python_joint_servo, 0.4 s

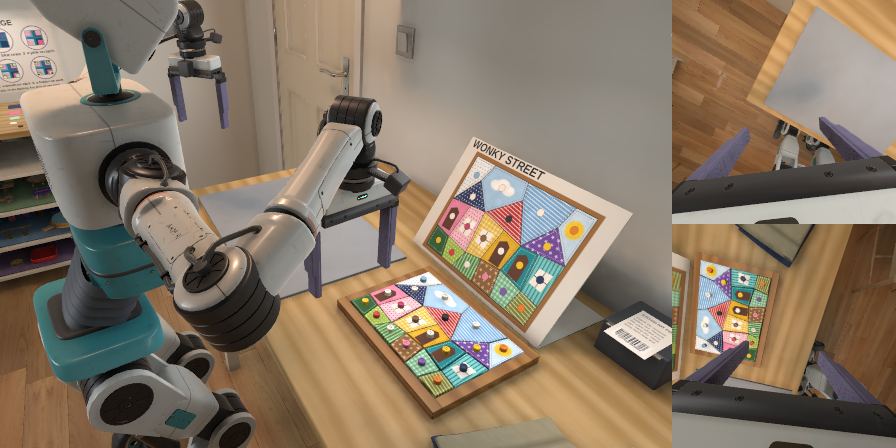R joints 75 97 -52 124 -75 109 122, 287 -427 986, 0 0 -100, -100 4 0, 128. L joints 117 65 -84 121 -64 110 -89, 332 280 1045, 0 0 -100, 50 -87 0, 128. Torso joints 303. Base. Camera -94 -908 1451, 50 69 -52, 81 -59 0
right.servo_j([1.316, 1.692, -0.905, 2.160, -1.308, 1.896, 2.128])
right.gripper.move(0.128)
left.servo_j([2.038, 1.142, -1.464, 2.116, -1.112, 1.913, -1.553])
left.gripper.move(0.128)
torso.move(0.303)
base.move(0.000, 0.000, 0.000)

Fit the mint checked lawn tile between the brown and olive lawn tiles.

right.servo_j([1.319, 1.687, -0.900, 2.162, -1.298, 1.902, 2.137])
